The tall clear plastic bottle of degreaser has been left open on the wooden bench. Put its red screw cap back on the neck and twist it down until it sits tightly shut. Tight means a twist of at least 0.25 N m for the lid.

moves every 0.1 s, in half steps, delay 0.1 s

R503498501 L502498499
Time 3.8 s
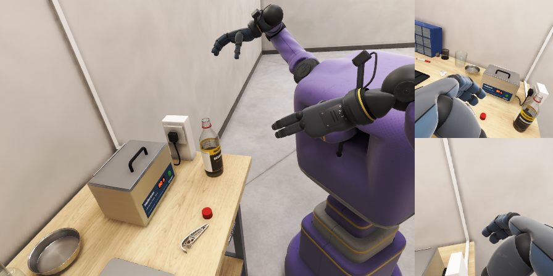C534 R506569483444566450428492569083t517489604i526592607m507592607e567572555 L538578367484564576595490528083t517511604i526408607m507408607e598608305

R504492501 L504492501
R506476500e511472501 L507476502e503480503
R507458502e517450501 L507458502e506464506
R507448502e519440500 L506448500e507454508
R503450501e516442497 L502452499e504456507
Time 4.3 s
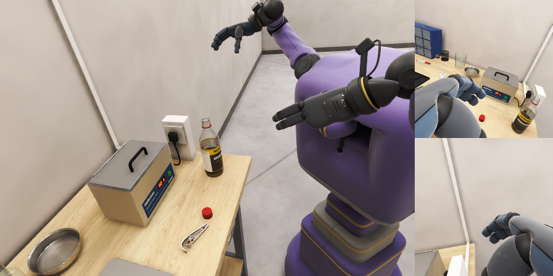C534 R507563483444566450428492569083t517489604i526592607m507592607e569567555 L538572368484563576595490528083t517511604i526408607m507408607e598603306

R499458498e512446498 L499458498e504462507
R499464498e508450499 L499464498e504468507
R500476500e505458503 L500476500e508476506
R502490499 Le505492503
hold
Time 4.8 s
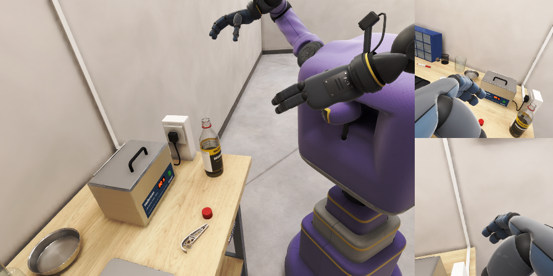C534 R506554483444566450428492569083t517489604i526592607m507592607e573552555 L538563367484564576595490528083t517511604i526408607m507408607e600593307

hold
hold
hold
Lt500501500i500499500m500499500
Lt500506497i500494497m500494497
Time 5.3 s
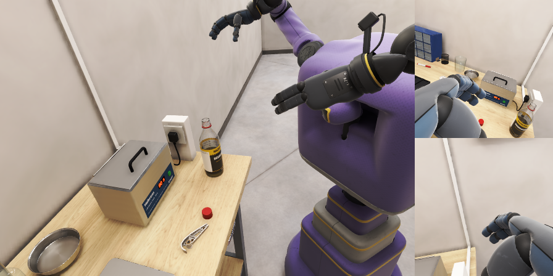C534 R506554483445566450428492569083t517489604i526592607m507592607e573553555 L538563367484563576595490528083t517511604i526408607m507408607e600593307

Lt499512493i500487492m500487492
Lt500516489i500486490m500486490
Lt499513490i500486490m500486490
Lt499509492i500490492m500490492
hold
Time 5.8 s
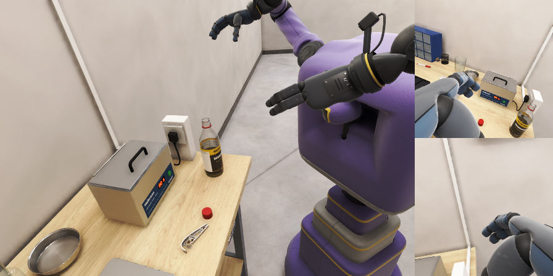C534 R506554483445566450428492569083t517489604i526592607m507592607e573553555 L538563367484563576595490528083t516528593i526391595m507391595e600593307

Lt501502498i500498498m500498498
hold
R498502501498496501500t500509501i500491500m500491500 L504506501502500499500t501496504i500510508m500510508
R490516501494490500500t500511501i500488500m500488500 L506530505506498498500t500491508i500507506m500507506
R482528497491484499500t500513501i500488500m500488500 L506550511508496498500t500492506i500506502m500503501
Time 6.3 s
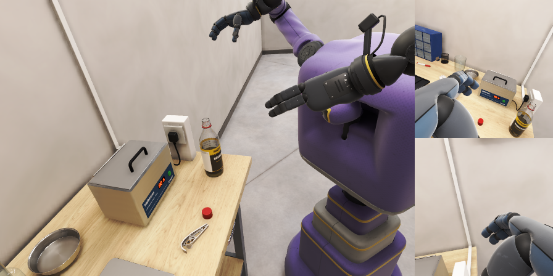C534 R505556483446565447426494567072t517496605i526584607m507584607e570557557 L538566368484562577595489529083t517527594i526394598m507394598e601596307

R479534492491480497500t500505500i500495500m500495500 L506558513507494496500t500499501i500504503m500504503
R478532490491480499500t500504500i500495500m500495500 L507556515509494495500t500501499i500504503m500504503
R479532486493480498500t500507500i500496500m500498500e472558505 L507558515510496497500t500501500
R473544469492476496500t500502500i500498500m500498500 L504572520511496496500t500498502
R466558452494472494500i500499500m500499500 L502588527514494498500t500496502i500503501m500502500
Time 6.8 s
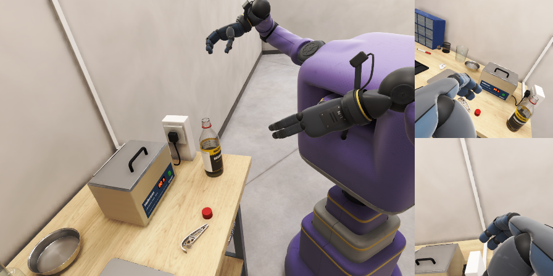C534 R498566478461562432414501551055t517506606i526577607m507577607e561573559 L538583372483556581593483532083t517524597i526398600m507398600e607609307

R466560437498474492500 L495590531514494498500t500487505i500512503m500506502
R472552431504482492500 L489580531515494500500t500499501i500499500m500499500
R477546428506486494500e379594429 L486578534515496501500t500503499i500497499m500497499
R480544418513488494500e389570414 L483582539513496502500t500505499
R486540408517488495500 L480582544514496504500t500502499
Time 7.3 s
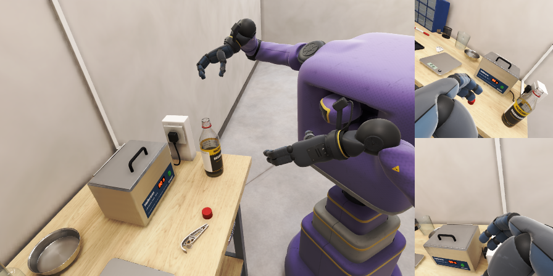C534 R490581459478567429406506534056t517505606i526576607m507576607e536591545 L534607382479545587591478534083t517521599i526399601m507399601e613628313

R488540401522490495500 L474582550515498508500
R489544401526490496500 L466580553513498508500
R489548401530488497500 L459578557514498510500
R489554407530486497500 L455570558512500513500
R487560412529484497500 L452566561513500515500
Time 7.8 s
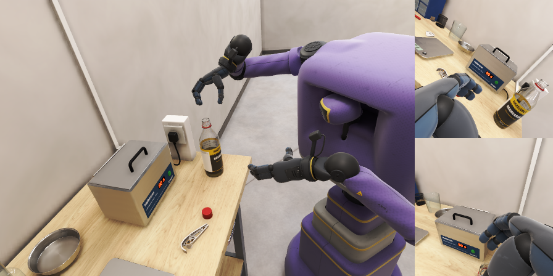C534 R486595433488583446403502525056t517505606i526576607m507576607e517598515 L524628396475531592593482532083t517521599i526398600m507398600e615645329

R487566418527486498500 L448562562511500515500
R485574425523488499500 L447558565512500517500
R484580430519490500500 L445556566512500517500
R484584436515492501500 L443558566512500517500
R483586440509494501500 L444552562510502518500
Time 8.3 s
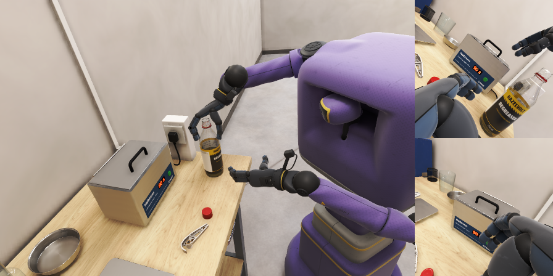C534 R482614414494593462401500515056t517505606i526576607m507576607e513602499 L510643412472518594595492530083t517521599i526398600m507398600e611651343

R482590445504498501500 L455542550509500514500
R483592447 L468528531505500509500
R484590449498502501500 L488512514
R483586453496504501500e514544458
R485576461496504501500e515540462
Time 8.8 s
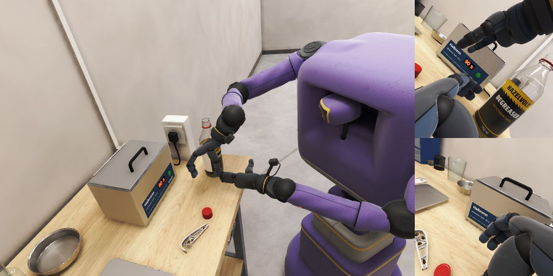C534 R476642398494593465401499514056t517505606i526576607m507576607e515614485 L500652422471510595596499529083t517521599i526398600m507398600e599647350

R491556471496504501500
R496526487
R501506497
hold
hold
hold
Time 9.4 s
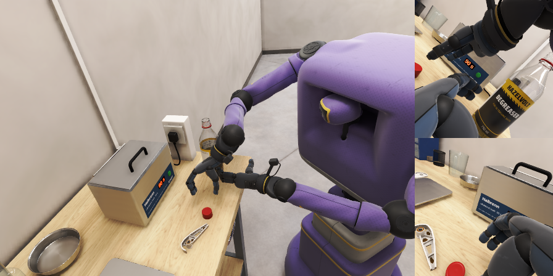C534 R475650395493593463401499516056t517505606i526576607m507576607e517617481 L501652422471511595596499529083t517521599i526398600m507398600e600647350

hold
R504494501 L504494501
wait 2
R502496499
hold
Rt500501500i500499500m500499500
R503500495504500501500t500504500i500497500
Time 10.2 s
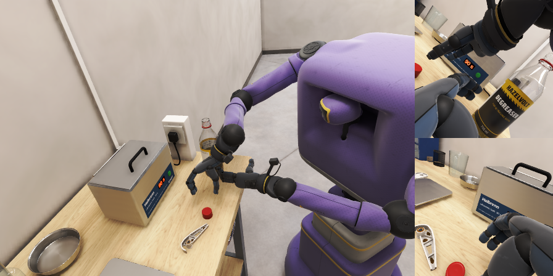C534 R475649395493593463401499516056t517505606i526576607m507576607e517617481 L501652422471511595596499529083t517521599i526398600m507398600e600647350

R501508489514500498500t501516500i500489499m500494500
R500518481523500495500t500507500i500495500m500497500e495472451
R498524475532500494500t501517498i500487498m500493499e497462432
R498530473536500495500t499493500i500502500m500502500e506462418 L504496499
R500536473536500495500i500504500m500504500e513466410
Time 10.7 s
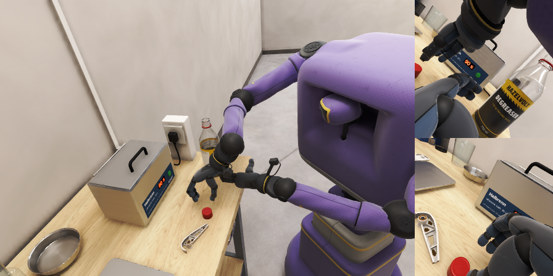C534 R474656390498599486401500516033t518519605i526567606m507568606e517611467 L501651422471511595596499529083t517521599i526398600m507398600e600647350

R498538480528500495500e518478425
R498538488516500497500e518496450
R501532497506500500500
R503526501
R503514501
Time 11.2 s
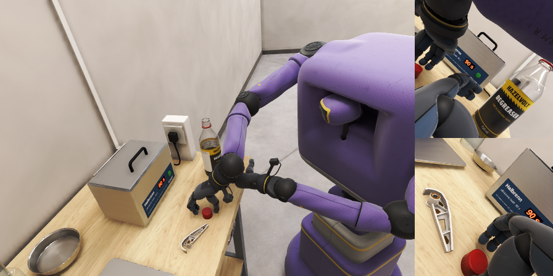C534 R474665387500600500401500516049t516508606i526573606m507573606e520608456 L501651421471511595596499529083t517521599i526398600m507398600e600647350

hold
hold
Rt500507500i500493500m500493500
Rt500512500i500488500m500488500
Rt500512500i500488500m500488500
Rt500510500i500488500m500488500
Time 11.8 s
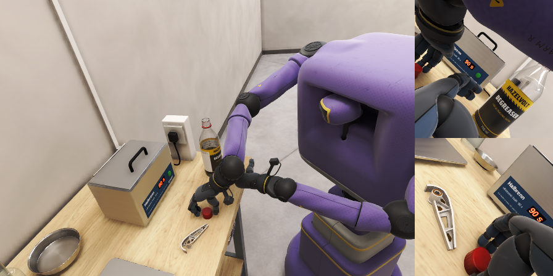C534 R474667387500600500401500516033t516516606i526564607m507564607e520610456 L501651421471510595596499529083t517521599i526398600m507398600e600647350

Rt501504499i500497499m500499500
Rt502517495i500490496m500496498
Rt504530489i500483492m500492496
Rt504530489i500480491m500490496
Rt504531488i500477490m500486496
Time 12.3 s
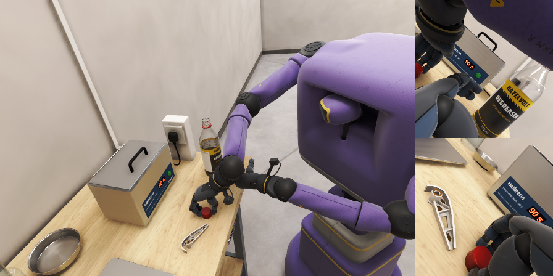C534 R474667387500600500401500516026t516520605i526561606m507561606e520610456 L501651421471511595596499529083t517521599i526398600m507398600e600647350

hold
Rt504527491i500479492m500488497
Rt503522493i500484494m500491497
hold
R503492501
R503472503
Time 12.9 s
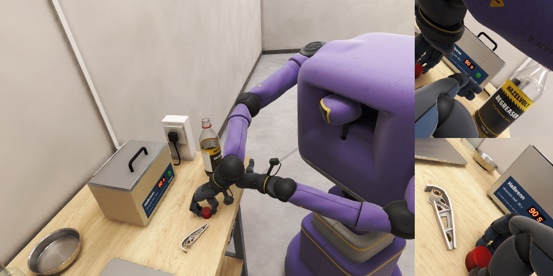C534 R474667387500600500401500516026t516519605i526561606m507561606e520609456 L501651421471511595596499529083t517521599i526398600m507398600e600647350

R505446509497502503500
R507422521494502506500
R507410536491502511500
R509404541488504514500t504524492i500483493m500490497
R509404543487504512500t504527491i500481493m500489497
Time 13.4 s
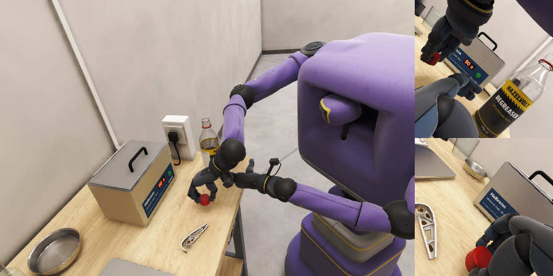C534 R474651391494600496402495517026t516519605i526561606m507561606e515603464 L501651421471510595596499529083t517521599i526398600m507398600e600647350

R510404545487504512500t505530489i500479491m500488496
R508404546488504514500t505532488i500478491m500487496
R509408548491504511500e490450554
R511412553494504506500
R512416559498504501500t504529490i500480492m500489497
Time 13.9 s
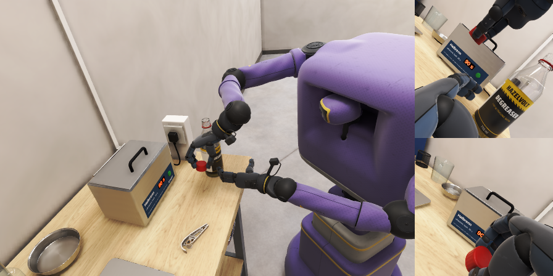C534 R476624405481597484404485522025t516519605i526560606m507560606e510590484 L501651421471511595596499529083t517521599i526398600m507398600e600647350

R512418565503506495500t504526491i500483493m500491497e501450548
R514426569507506489500t504525492e504440547
R513430575512504486500t505528491i500481493m500490497e509434549 L500494500503498501500
R514440577514504483500t504523493i500484494m500491497e514432550 L487482500
R513454575514504483500t504526491i500482493m500490497e521432552 L472468496505500503500
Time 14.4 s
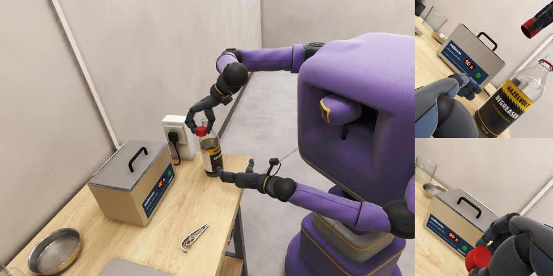C534 R479604424488599490404491526026t516519605i526560606m507560606e512574499 L500651422471509595596499530083t517521599i526398600m507398600e599646351

R512476565512504486500t504524492i500483493m500491497e518454545 L456450493510500505500
R511496553511504488500t504525492e513480534 L447444492512500505500
R508506537508504491500t504526491i500482493m500490497e507494523 L454448494509500503500
R507508527505502494500e505498515 L469464495505498503500
R506502513503500497500e503498510 L487480498
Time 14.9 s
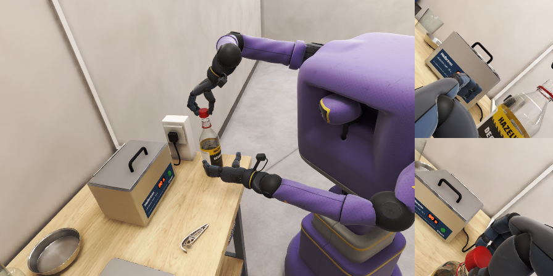C534 R481601439499600499404499529026t516519605i526560606m507560606e516567508 L488639420470501596596500530083t517521599i526398600m507398600e585631348

R505498503 L500492500501500502500
hold
hold
hold
hold
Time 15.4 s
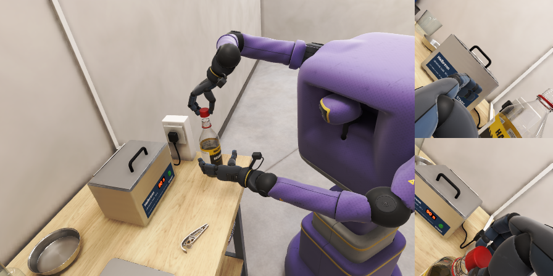C534 R481602440500600500404500528026t516519605i526560606m507560606e516567509 L486638420470500595595501530083t517521599i526398600m507398600e584630348

L506494500
hold
hold
L505498503
R504502499 L499498517
R503508497 L494496535
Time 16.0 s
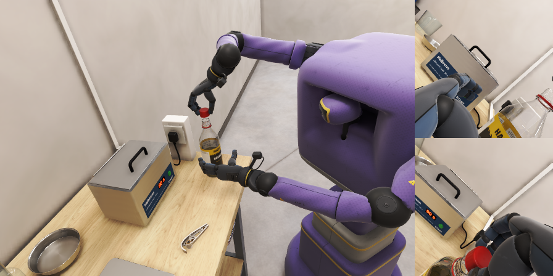C534 R481602440500600500404500528026t516519605i526560606m507560606e516567508 L486637421470500595595500530083t517521599i526398600m507398600e584631349

R501512497 L489494552
R501510497 L485496559
R504504499 L487494557
R504500499 L491494543
L495496529
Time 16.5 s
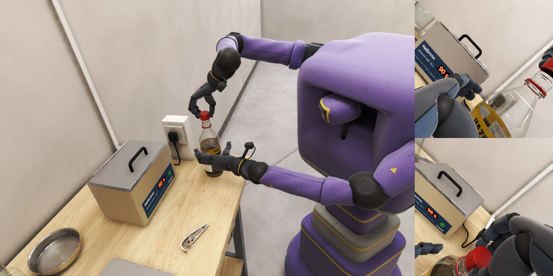C534 R481605440500600500404500528026t516519605i526560606m507560606e516568508 L482637435470500595595501530083t517521599i526398600m507398600e579629363

L498496521
L502496512
hold
hold
Lt500497502i500505504m500505504
Lt500488506i500511506m500511506
